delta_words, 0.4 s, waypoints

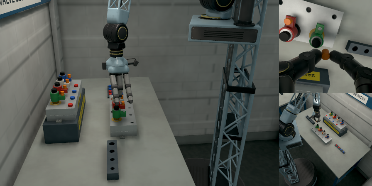R -96 480 1117, 1 100 -7, 31 -7 -95, 12, tips 0 -19 176, 30 110 169, 0 17 178, -30 111 168. Base. Camera 684, 0 39 92, 100 -1 0

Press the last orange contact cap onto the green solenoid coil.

R right 26 down 52 away 20 ccw 2 tipright 1 close 12t500503499i500505496m500494498r500500500 B500500500
